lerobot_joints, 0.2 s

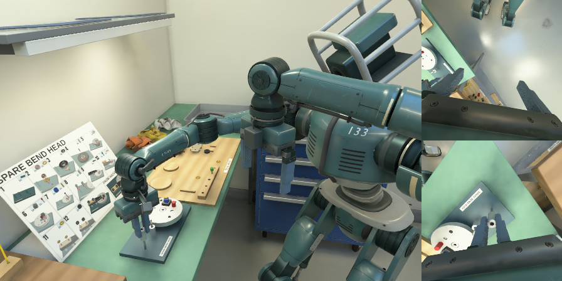R joints 86 21 -83 47 -97 91 -79, 626 -215 84, 0 0 -100, 97 25 0, 16. L joints 128 20 -97 88 -55 97 -112, 414 47 328, 0 0 -100, 0 100 0, 110. Torso joints 331. Base. Camera 779 442 662, -46 -78 -43, -85 53 -4
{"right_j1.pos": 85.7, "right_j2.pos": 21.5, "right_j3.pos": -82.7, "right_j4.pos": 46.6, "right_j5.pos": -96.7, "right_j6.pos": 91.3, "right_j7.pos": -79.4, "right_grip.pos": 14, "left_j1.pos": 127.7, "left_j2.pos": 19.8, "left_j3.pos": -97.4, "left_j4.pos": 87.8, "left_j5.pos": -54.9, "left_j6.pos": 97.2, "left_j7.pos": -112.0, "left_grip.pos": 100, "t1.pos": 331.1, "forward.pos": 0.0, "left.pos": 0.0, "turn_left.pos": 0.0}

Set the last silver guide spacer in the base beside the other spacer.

{"right_j1.pos": 85.3, "right_j2.pos": 21.4, "right_j3.pos": -82.8, "right_j4.pos": 46.5, "right_j5.pos": -96.8, "right_j6.pos": 90.8, "right_j7.pos": -79.4, "right_grip.pos": 0, "left_j1.pos": 127.7, "left_j2.pos": 19.8, "left_j3.pos": -97.4, "left_j4.pos": 87.8, "left_j5.pos": -54.9, "left_j6.pos": 97.2, "left_j7.pos": -112.0, "left_grip.pos": 100, "t1.pos": 331.1, "forward.pos": 0.0, "left.pos": 0.0, "turn_left.pos": 0.0}
